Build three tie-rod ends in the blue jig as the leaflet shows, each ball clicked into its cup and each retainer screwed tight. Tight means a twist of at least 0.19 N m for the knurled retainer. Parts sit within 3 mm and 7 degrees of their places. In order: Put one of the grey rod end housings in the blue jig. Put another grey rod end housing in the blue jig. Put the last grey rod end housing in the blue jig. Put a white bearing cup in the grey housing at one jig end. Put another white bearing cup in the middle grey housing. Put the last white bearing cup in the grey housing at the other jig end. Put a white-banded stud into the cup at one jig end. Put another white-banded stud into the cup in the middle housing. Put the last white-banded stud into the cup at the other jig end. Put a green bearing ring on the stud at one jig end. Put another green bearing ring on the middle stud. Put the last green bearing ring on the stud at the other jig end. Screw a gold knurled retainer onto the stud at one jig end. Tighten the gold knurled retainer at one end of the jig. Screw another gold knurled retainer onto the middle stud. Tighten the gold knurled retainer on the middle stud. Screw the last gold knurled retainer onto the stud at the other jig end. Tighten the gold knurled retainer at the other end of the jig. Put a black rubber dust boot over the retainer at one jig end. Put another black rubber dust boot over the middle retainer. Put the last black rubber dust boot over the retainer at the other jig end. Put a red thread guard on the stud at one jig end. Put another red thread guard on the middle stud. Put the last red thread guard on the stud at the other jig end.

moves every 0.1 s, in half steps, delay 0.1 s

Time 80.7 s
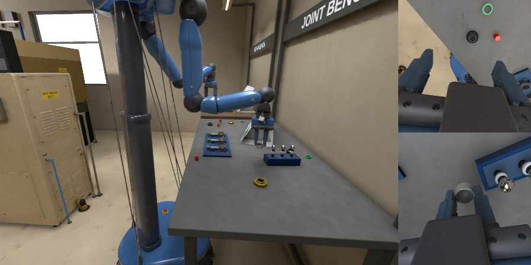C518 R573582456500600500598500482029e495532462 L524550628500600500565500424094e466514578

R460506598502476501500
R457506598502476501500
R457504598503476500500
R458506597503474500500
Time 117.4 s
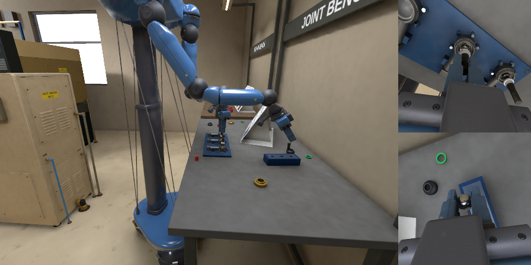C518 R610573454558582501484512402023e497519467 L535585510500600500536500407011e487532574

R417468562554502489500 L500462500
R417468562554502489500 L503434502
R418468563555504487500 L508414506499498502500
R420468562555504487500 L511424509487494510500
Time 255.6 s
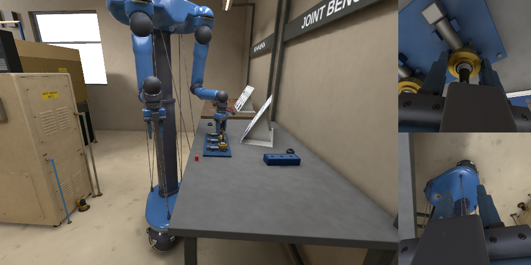C518 R451571447500600500406500466038e425532519 L537595539501600500572500569049e495529607

hold
L500504500502500501514
L500504500502500501511
hold
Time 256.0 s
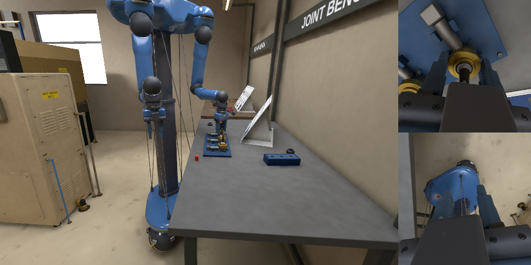C518 R451571447500600500406500466038e425532519 L537595539500600500573500568049e496529607

hold
hold
hold
L500500500498494499500
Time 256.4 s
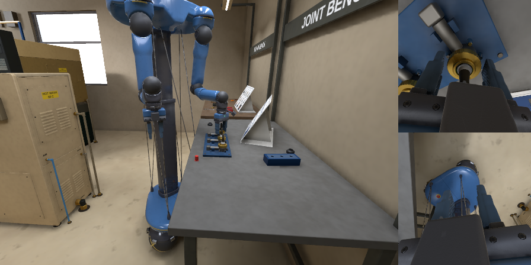C518 R452571447500600500406500466038e425532519 L537595539500600501573500568060e496529607

L500500500498454499500
L499498502500412500500
L500498500500394500500
L500500500500390500500
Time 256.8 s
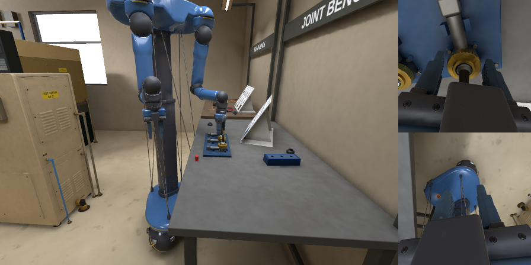C518 R451571447500600500406500466038e425532519 L537595539500600500537500593060e495529607

L500500500500390500500
L500500500500390500500
L500500500500390500500
L500498500500390500500
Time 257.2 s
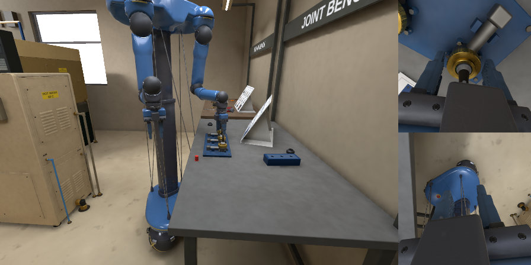C518 R452571447500600500406500466038e425532519 L537595539500600500455500589060e495529607

L500498500500390500500
L500500500499390502500
L500500500499390502500
L500500500500390500500
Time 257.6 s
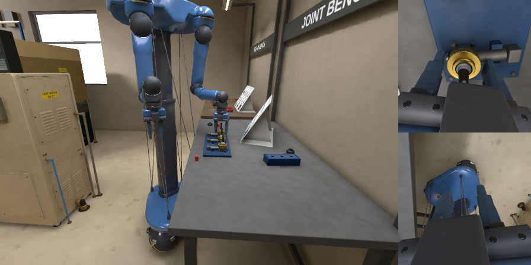C518 R452571447500600500406500466038e425532519 L537595539500600500403500525060e495529607

L500500500500390500500
L500500500500390500500
L499498502500392500500
L500498500500392500500
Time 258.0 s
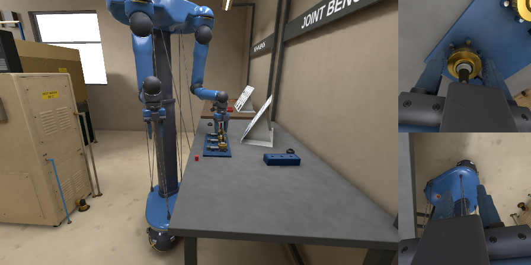C518 R452571447500600500406500466038e425532519 L537595539500600500417500444060e495529607

L500500500500390500500
L500500500499390502500
L500500500499390502500
L500500500500390500500
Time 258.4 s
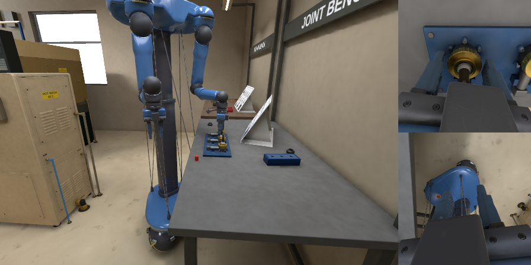C518 R452571447500600500406500466038e425532519 L537595539500600500486500401060e495529607

L500500500500390500500
L500498500500390500500
L500498500500390500500
L500500500500390500500
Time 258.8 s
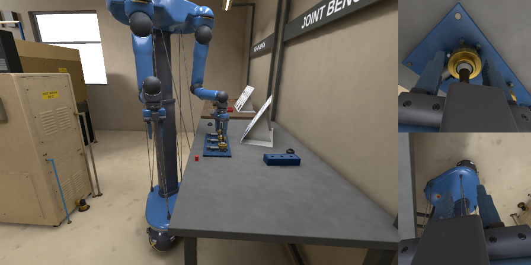C518 R452571447500600500406500466038e425532519 L537595539500600500565500424060e495529607

L500500500500390500500
L500500500500390500500
L500498500500390500500
L500496500500398500460
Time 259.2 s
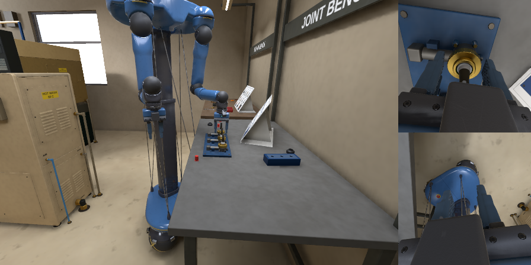C518 R452571447500600500406500466038e425532519 L537595539500600500600500498060e495529607

L500498500500438500460
L500502500500478500460
hold
hold
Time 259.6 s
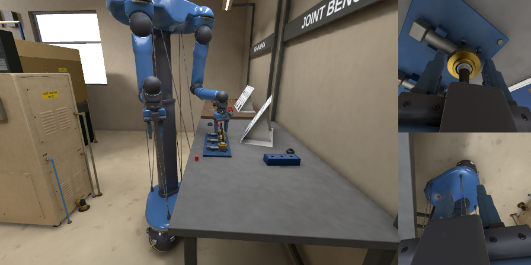C518 R452571447500600500406500466038e425532519 L537595539500600500593500536056e495529607

L500500500500502500460
L500500500500502500490
L500500500500500500490
L500500500500500500490
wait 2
L500500500500546500500
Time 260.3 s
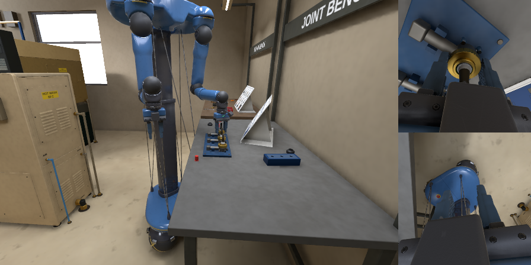C518 R452571447500600500406500466038e425532519 L537595539500600500593500536049e496529607

L500500500500594500500
L500500500500610500500
L500500500500610500500
L498500499500610500500
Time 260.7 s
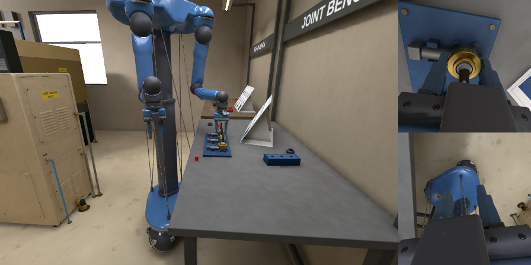C518 R452571447500600500406500466038e425532519 L537595539500600500598500480049e496529607

L498500499500610500500
L500500500500610500500
L499500502500610500500
L499500502500610500500
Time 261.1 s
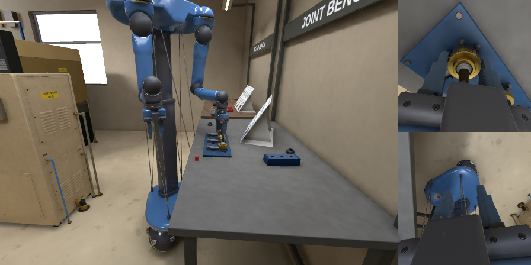C518 R452571447500600500406500466038e425532519 L537595539500600500550500414049e496529607

L499500502500610500500
L499500502500610500500
L499500502500610500500
L499500502502610501500
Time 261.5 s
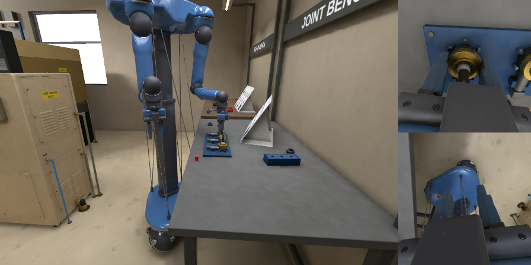C518 R452571447500600500406500466038e425532519 L537595539501600500469500405049e495529607

L499500502502610501500
L499500502500610500500
L499500502500610500500
L499500502500610500500
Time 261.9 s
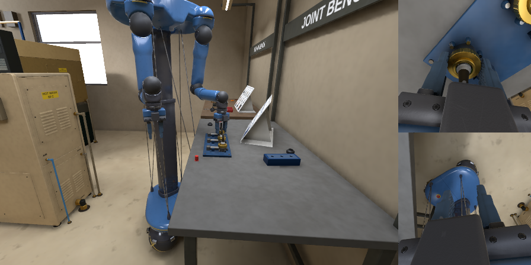C518 R452571447500600500406500466038e425532519 L537595539500600500408500460049e495529607

L499500502500610500500
L500500500500610500500
L502500501500610500500
L502500501500610500500
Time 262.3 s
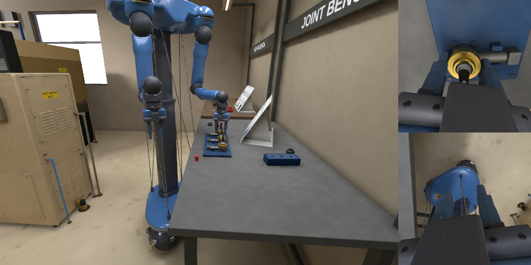C518 R452571447500600500406500466038e425532519 L537595539500600500409500542049e495529607

L500500500500610500500
L500500500500610500500
L500500500500610500500
L500500500500610500500
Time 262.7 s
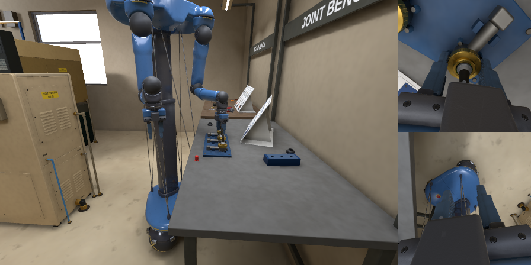C518 R452571447500600500406500466038e425532519 L537595539500600500471500596049e495529607

L500500500500610500500
L500500500500610500500
L500500500500604500500
L500500500498564499500
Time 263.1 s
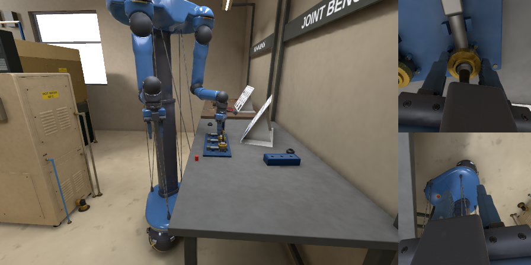C518 R452571447500600500406500466038e425532519 L537595539500600500552500585049e496529607

L500500500498522499500
hold
hold
L500500500500500500515
L500500500500500500512
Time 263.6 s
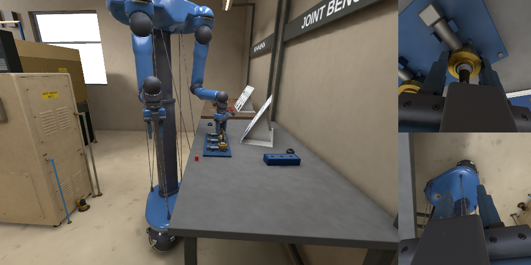C518 R452571447500600500406500466038e425532519 L537595539500600500574500567049e495529607

hold
hold
L500498500500492500500
L500498500500452500500
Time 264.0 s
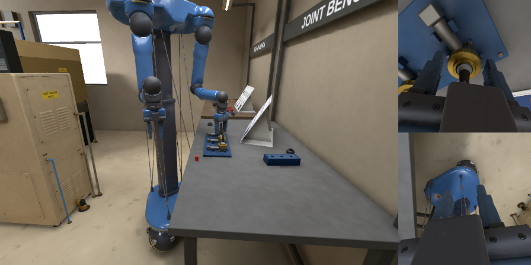C518 R452571447500600500406500466038e425532519 L537595539500600500574500568061e495529607

L500500500500412500500
L500500500500394500500
L500500500500390500500
L500500500500390500500
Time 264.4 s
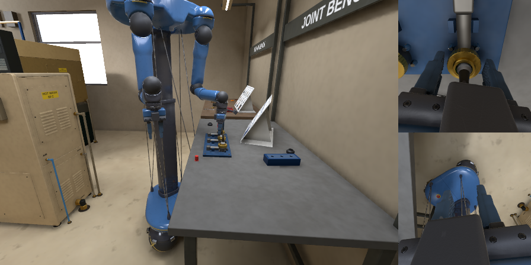C518 R452571447500600500406500466038e425532519 L537595539500600500516500599061e495529607

L500500500500390500500
L500498500500390500500
L500498500500390500500
L500500500500390500500
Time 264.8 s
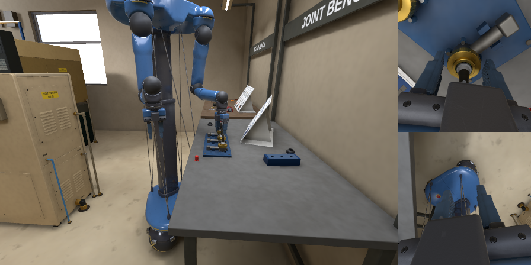C518 R452571447500600500406500466038e425532519 L537595539500600500437500578061e495529607

L500500500499390502500
L500500500499390502500
L500500500500392500500
L500500500500392500500
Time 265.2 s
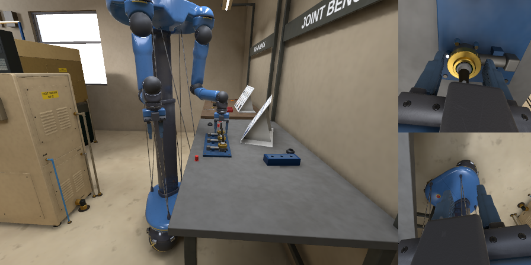C518 R452571447500600500406500466038e425532519 L537595539500600500400500505061e495529607

L500500500500390500500
L499500502500390500500
L500498500500390500500
L500498500499390502500
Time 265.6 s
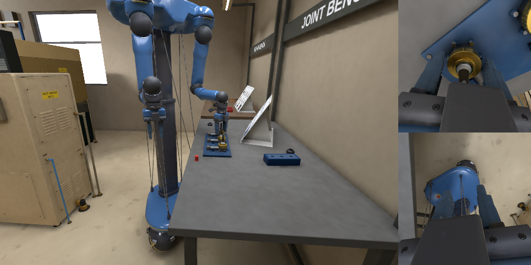C518 R452571447500600500406500466038e425532519 L537595539500600500430500429061e495529607

L500500500499390502500
L500500500500390500500
L500500500500390500500
L500500500500390500500
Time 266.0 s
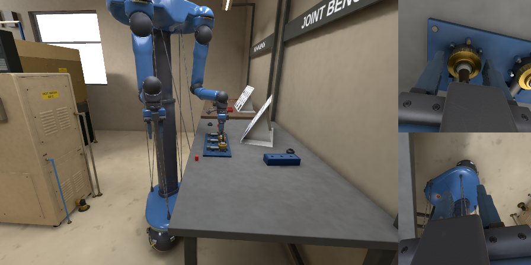C518 R452571447500600500406500466038e425532519 L537595539500600500507500400061e495529607

L500500500500390500500
L500498500500392500500
L500498500500392500500
L500500500500390500500
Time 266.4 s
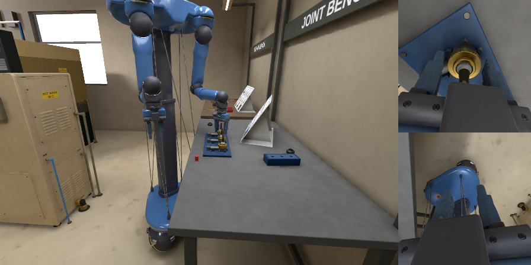C518 R452571447500600500406500466038e425532519 L537595539500600500579500438061e495529607

L500500500500390500500
L500498500500390500500
L500498500500398500460
L500500500498436499460
